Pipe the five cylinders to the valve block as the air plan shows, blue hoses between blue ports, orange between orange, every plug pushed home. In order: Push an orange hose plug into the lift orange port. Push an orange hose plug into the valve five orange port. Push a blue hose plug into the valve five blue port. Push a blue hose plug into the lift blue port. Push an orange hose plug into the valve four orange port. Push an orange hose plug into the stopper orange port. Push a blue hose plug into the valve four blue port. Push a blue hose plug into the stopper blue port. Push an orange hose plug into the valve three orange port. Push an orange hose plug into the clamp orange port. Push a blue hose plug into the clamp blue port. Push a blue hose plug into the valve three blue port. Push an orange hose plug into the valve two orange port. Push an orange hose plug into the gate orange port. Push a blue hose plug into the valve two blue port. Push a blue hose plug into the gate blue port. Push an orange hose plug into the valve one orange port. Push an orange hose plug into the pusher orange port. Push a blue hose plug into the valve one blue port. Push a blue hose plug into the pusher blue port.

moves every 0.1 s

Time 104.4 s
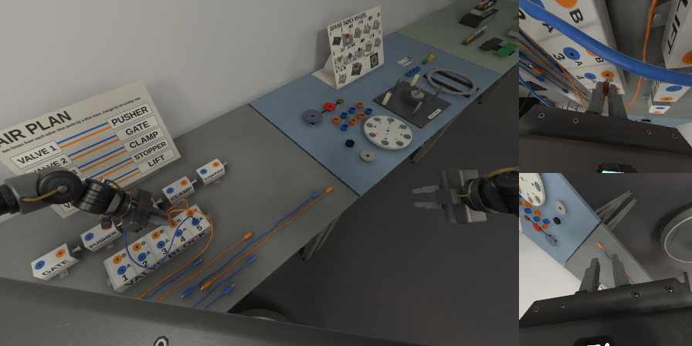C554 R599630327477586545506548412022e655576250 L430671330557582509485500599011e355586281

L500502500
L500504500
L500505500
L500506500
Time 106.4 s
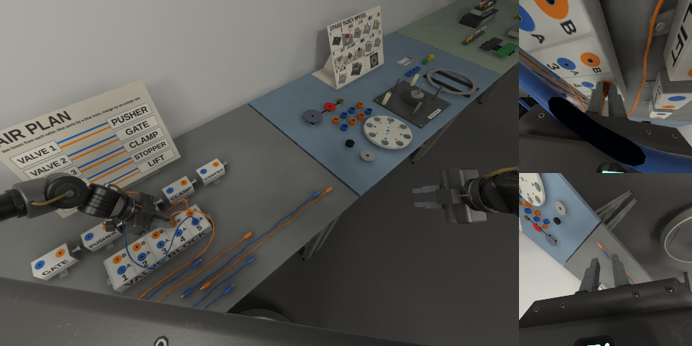C554 R599630327477586545506548412022e655576250 L430676330557581509485499599011e357588281

L499497500
hold
hold
L500499499
hold
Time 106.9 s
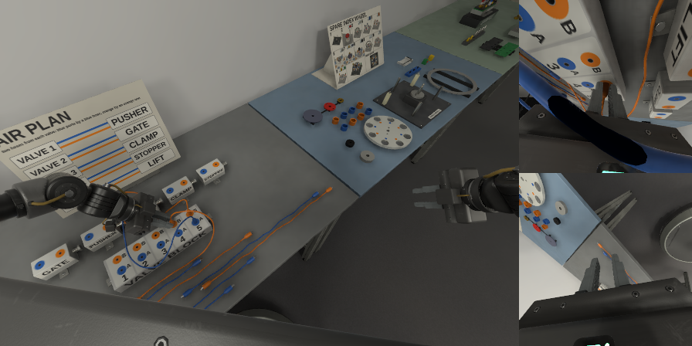C554 R599630327477586545506548412022e655576250 L430676330557581509485499599011e357588281

hold
hold
L500500500500500500500
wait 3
L500500500500500500515
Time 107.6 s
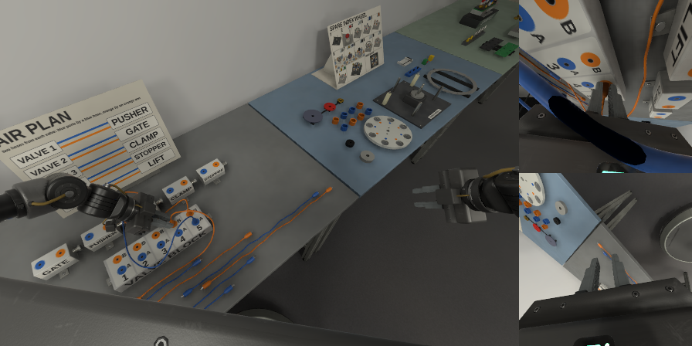C554 R599630327477586545506548412022e655576250 L430676330557581509485499599011e357588281

L500500500500500500511
hold
hold
hold
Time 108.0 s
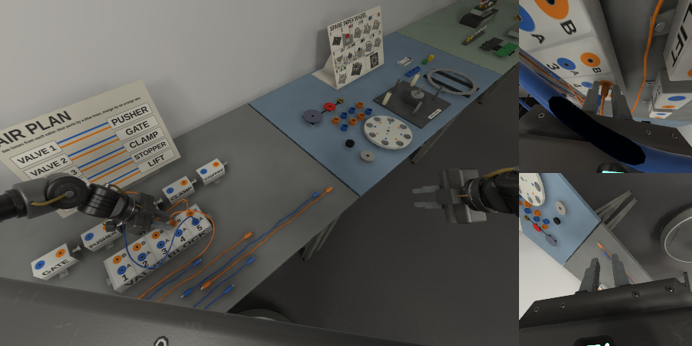C554 R599630327477586545506548412022e655576250 L430676330557581509485499599022e357588281

L496493499
L489482498499500500500
L480466496
L474452492
